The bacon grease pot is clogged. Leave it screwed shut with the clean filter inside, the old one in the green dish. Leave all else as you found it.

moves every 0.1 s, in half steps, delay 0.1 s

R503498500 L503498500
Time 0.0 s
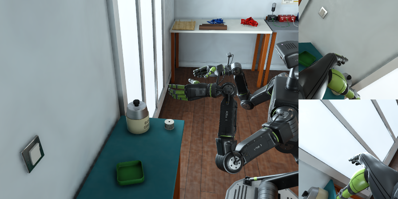C530 R578674626411518458460509591096t515488623i521606624m504606625r487607622l472604602e664731630 L534635518448513585585500552096t515512623i521394624m504394625r487393622l472396602e576692449

R503494500 L503494500
R503486500e500488500 L503484500e500488500
R503474500e501476499 L503472500e501476499
R503462500e501464499 L503462500e501464499
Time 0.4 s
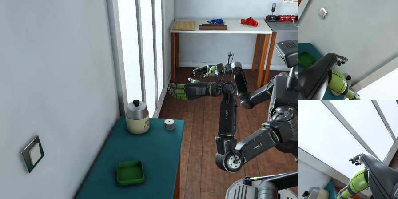C530 R578672626411518458460510591096t515488623i521606624m504606625r487607622l472604602e664730630 L534633518448513585585500552096t515512623i521394624m504394625r487393622l472396602e576691449

R503454500e499458501 L503454500e499458501
R503444500e491450505 L503444500e496450504
R503450500e494454503 L503450500e497454503
R503458500e500460500 L503458500e500460500
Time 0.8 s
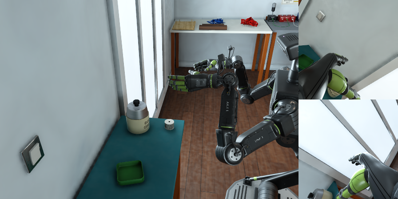C530 R578660626411518458460510591096t515488623i521606624m504606625r487607622l472604602e663718631 L534621518448513585585500552096t515512623i521394624m504394625r487393622l472396602e576679449

R503460500e501462499 L504460499e500462500
R503458500e500460500 L504458499e500460500
R503460500e501462499 L504458502e500462500
R503458500e501460499 L503458500e500460500
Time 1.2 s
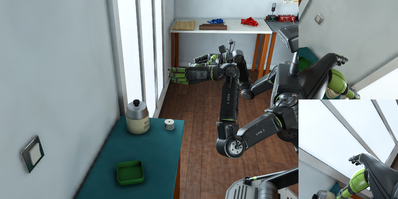C530 R578652626411518458460510591096t515488623i521606624m504606625r487607622l472604602e663709631 L534612518448513585585500552096t515512623i521394624m504394625r487393622l472396602e576670449

R503458500e500460500 L503458500e500460500
R501456499e500460500 L503458500e500460500
R501456499e500458500 L503456500e500458500
R503456500e500458500 L503454500e500458500
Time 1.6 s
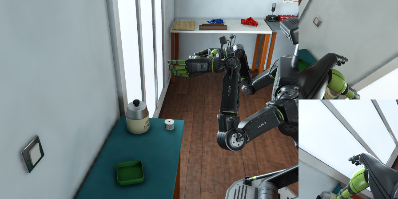C530 R578642625411518458460510591096t515488623i521606624m504606625r487607622l472604602e663700631 L534603518448513585585500552096t515512623i521394624m504394625r487393622l472396602e576661449

R503458500e501460499 L503456500e500460500
R503458500e501460499 L503458500e500460500
R503458500e503460500 L503458500e501462499
R503466500e509466497 L503466500e504466496
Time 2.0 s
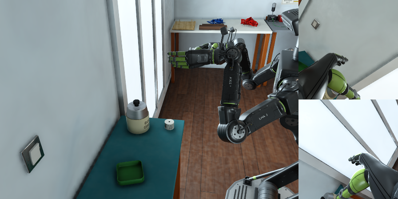C530 R578633625411518458460510591096t515488623i521606624m504606625r487607622l472604602e663691631 L534594518448513585585500552096t515512623i521394624m504394625r487393622l472396602e576652449

R503478500e509476495 L503478500e506476494
R503490500 L504488499
L504494499
hold
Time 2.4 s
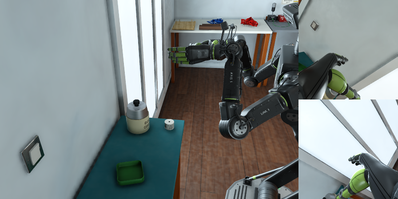C530 R578631625411518458460510591096t515488623i521606624m504606625r487607622l472604602e665688630 L534592518448513585585500552096t515512623i521394624m504394625r487393622l472396602e577649448

hold
hold
hold
B504504502
B512511505
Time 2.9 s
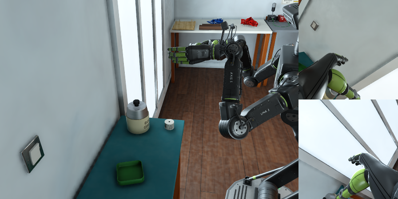C530 R578631625411518458459510591096t515488623i521606624m504606625r487607622l472604602e663688630 L534591518448513584585500552096t515512623i521394624m504394625r487393622l472396602e576649448

B521520508
B529528511
B535535514
B540540517
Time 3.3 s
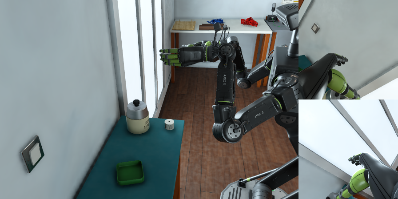C530 R559631616412518455456510589096t515488623i521606624m504606625r487607622l472604602e644688623 L518591507445513583583500555096t515512623i521394624m504394625r487393622l472396602e563649439

B543543518
B544544518
B544544518
B542541517
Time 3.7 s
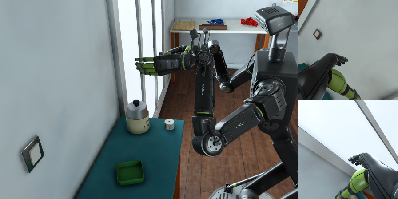C530 R528631599415518451451510587096t515488623i521606624m504606625r487607622l472604602e614688611 L494592489441513580580500560096t515512623i521394624m504394625r487393622l472396602e543649423

B538537516
B533532514
B525524510
B517516507
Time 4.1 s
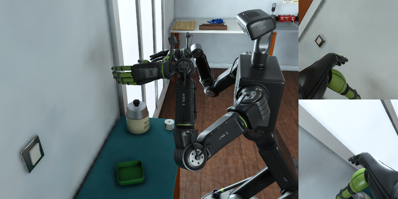C530 R505631585417519447448510585096t515488623i521606624m504606625r487607622l472604602e592688602 L476592473438513577578500563096t515512623i521394624m504394625r487393622l472396602e528649410

B508508503
hold
hold
hold
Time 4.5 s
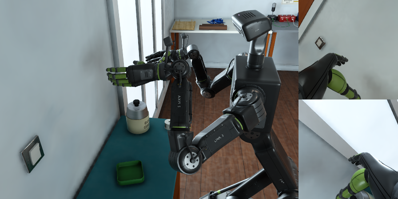C530 R504631584417518447448509585096t515488623i521606624m504606625r487607622l472604602e589688600 L475591472437513577578500563096t515512623i521394624m504394625r487393622l472396602e526649409

hold
hold
R499498499
hold
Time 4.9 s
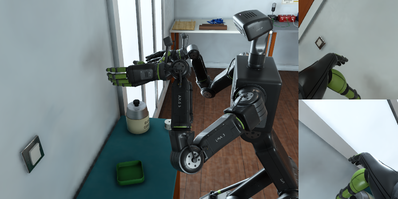C530 R503631584417518447447510585096t515488623i521606624m504606625r487607622l472604602e588688600 L474592471437513577577500563096t515512623i521394624m504394625r487393622l472396602e526649409

hold
hold
hold
hold
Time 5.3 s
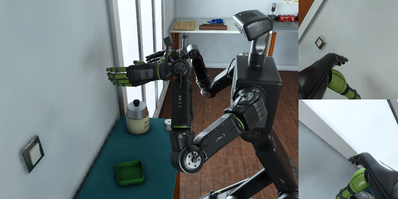C530 R503631584417518447447510585096t515488623i521606624m504606625r487607622l472604602e588688600 L474591472437513577577500563096t515512623i521394624m504394625r487393622l472396602e526649408

Ri501500500r500487501l500497502
Ri502500500m501500500r500460494l502476507
Rm502500500r502439468l506444494
Ri502500500r503448451l507438465
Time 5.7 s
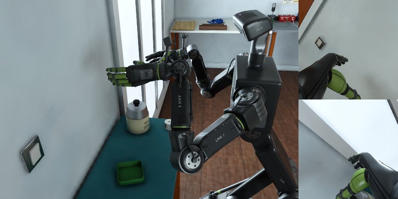C530 R503631584417518447447510585096t515488623i522605624m504606625r487579620l473590608e588688600 L474591472437513577577500563096t515512623i521394624m504394625r487393622l472396602e526649408

Rr502474452l505461454
Rr501495473l502489464
Rl500500487
Rr500500498l501500497
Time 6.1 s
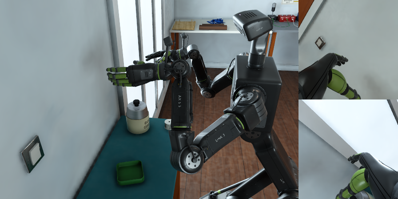C530 R503631584417518447447510585096t515488623i524605624m506606625r490540567l479538562e588688600 L474591472437513577577500563096t515512623i521394624m504394625r487393622l472396602e526649409

Rr500500499l501500498 Lt500502500i500497499m500499500
Lt500508496i500490495m500494497r500497499l500499499
Lt500516491i500483489m500487492r500492495l499494496
Lt503520487i500480485m500480486r500482488l498487490
Rl500501499 Lt500516487i500485487m500485488r500480485l498483486
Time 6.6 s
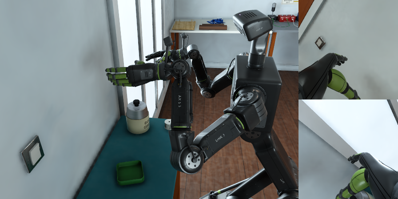C530 R503631584417518447447510585096t515488623i524605624m506606625r490540566l479538561e588688600 L474591472437513577577500563096t515523617i521383619m504385620r487388619l472394601e526649409

Lt501510491i500491491r500486489l498485485
Lt498504495m500494495r500493494l499491490
Lr500497497l499495494
Rt500502501i500497501m500498500
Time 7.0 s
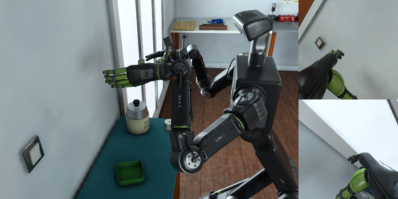C530 R503631584417518447447510585096t515488623i524605624m506606625r490540566l479539560e588688600 L474591472437513577577500563096t516536606i521371607m504372609r487371606l470378587e526649409

R496504496504496493500t500512501i500485501m500488500 L504514510
R486510485512492483500t500511501 L508538523500502500500
R481514483515490478500t500514501i500489500m500488500 L512558536499502499500
R479516481513490476500t500512500i500492500m500488500 L514572544499502499500l500499499
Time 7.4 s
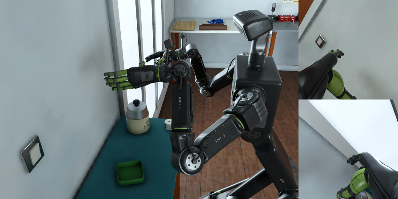C530 R501633582422528445445509583080t515498624i524591626m506595625r490540566l479539560e585684603 L475597475438513577578500563096t515536606i521371607m504370608r487369604l469376584e527654409

R481516480515490478500t500505500i500496500m500494500 L514578547499504499500
R481516480516490476500t500505500i500496500m500495500 L517584550e518550508
R481514480516490476500i500500499 L517584550497504500500
R481514480513488476500t500501500 L516586551496504498500
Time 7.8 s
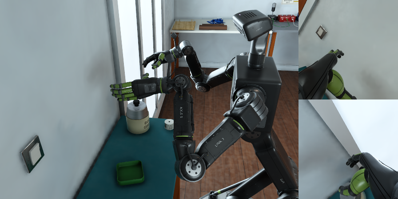C530 R496638577433547443441511580064t515507625i524586626m506587625r490540566l479539560e577676605 L478616486440515578579500561096t515536606i521371607m504370608r487369604l469375583e531665411

R478514480513488476500t500502500i500499500m500498500 L516588551
R478516480515490478500t499500500 L516588551499502499500e525552520
R478516480515490478500t500502500i500497501 L516586551499504499500e528548521
R479516478515490478500t500501500i500499500 L516584551499504499500e529548522
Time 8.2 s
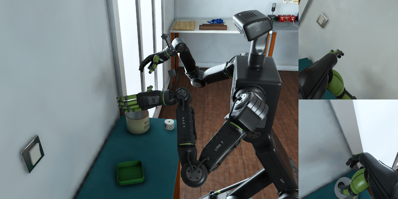C530 R491643573448564444436514576061t515509625i524585625m506585625r490540566l479539560e570669604 L481635497441517579580501559096t515536606i521371607m504370608r487369604l469375583e537677416

R479516478516492476500t500503500i500498500m500498500 L517586550497504497500e531548523
R479516478518496478500t500500499i500501500m501500500 L517586550e532546525
R478516477519500479500t500499500i500501500 L516586551499504499500e533544526
R479518475522504482500t500499500 L516588551499504499500e533540526
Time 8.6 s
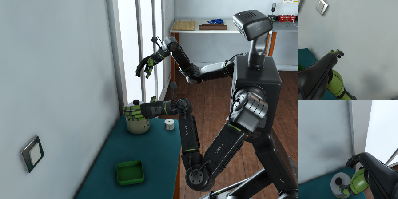C530 R487647568463579450435517574058t515510624i524584626m506584625r490540566l479539560e562661600 L484655508444519580582500557096t515536606i521371607m504370608r487369604l469375583e544687421

R479518475522506482500 L516588551499504499500e533538526
R481518477522506482500 L516586551497504500500e532534528
R481518477522506482500 L516586551e532532531
R482520478522508482500e472464471 L514584550499502499500e527528532
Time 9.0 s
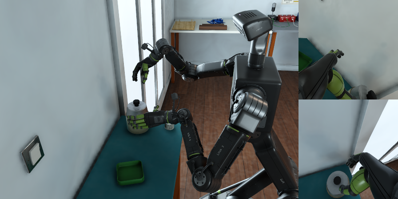C530 R482652564474590465440513579060t515509624i524584626m507585625r490540566l479539560e555655594 L487675520446521582584501555096t515536606i521371607m504370608r487369604l469375583e551695428

R482520478523508481500e474456475 L514584550497504497500e526526533
R484520480523506484500e474454475 L510580548497504497500e522522535
R484522480523506484500e477456473 L504572545e515518536
R486524483522506482500e478456468 L500562541499502499500e509512536
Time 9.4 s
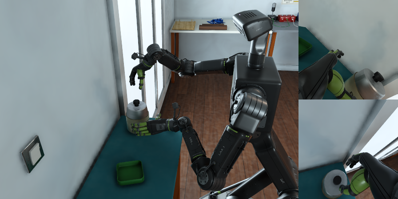C530 R478658560486598483446507584060t515509624i524584626m507585625r490540566l479539560e550645588 L489693531448523583585500553096t515536606i521371607m504370608r487369604l469375583e556700435

R489524486522506482500e481460466 L496550537e505508531
R493526490520506484500e481464466 L492538530499502499500
R497518494514504489500 L494522517
hold
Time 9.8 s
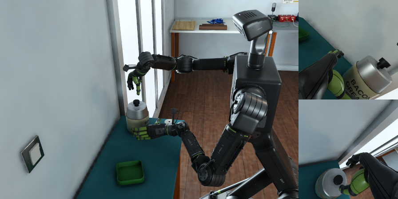C530 R476664558499600499450501587060t515509624i524584626m507585625r490540566l479539560e546638581 L487704538450524583586500552096t515536606i521371607m504370608r487369604l469375583e557702441

R503498500 L503498500
L503498500
hold
hold
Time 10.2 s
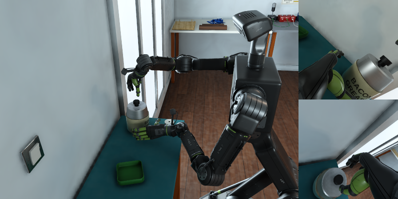C530 R476664558500600500450500587060t515509624i524584626m507585625r490540566l479539560e546638581 L487705539450524583586500552096t515536606i521371607m504370608r487369604l469375583e557702441

hold
R504496499 L501496499
hold
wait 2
R507522502e501502507 L490498521
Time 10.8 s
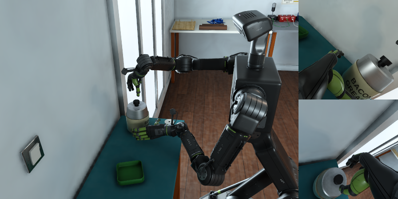C530 R476664557500600500450500587060t515509624i524584626m507585625r490540566l479539560e546638581 L487704539450524583586500552096t515536606i521371607m504370608r487369604l469375583e557702441

R510546504e505498520 L478498543
R508556506e505504517 L473498553
R507552504499500499500e504508510 L475502549499502501500
R507544502e503504509 L479500539
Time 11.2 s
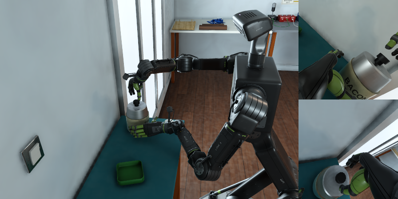C530 R477674558500600500450500587060t515509624i524584626m507585625r490540566l479539560e548639585 L482704548450524583586500552096t515536606i521371607m504370608r487369604l469375583e553700451

R504532502e500506503 L485500528
R503514497e500504500 L494498514
R503502497
L501500499
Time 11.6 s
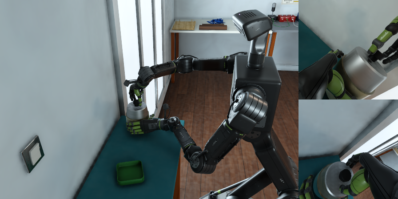C530 R478680558500600500450500587060t515509624i524584626m507585625r490540566l479539560e548640586 L479705553450524583586501551096t515536606i521371607m504370608r487369604l469375583e552700455

hold
Rt500506500i500494500m500494500 Lt500496504i500506505m500506505r500506505l502505506
R501498499t500512500i500488500m500488500 L501498499501498499500t500488510i500512510m500512510r500512510l503510511
R503498497501500501500t500512500i500488500m500488500 Lm500512509l502511511
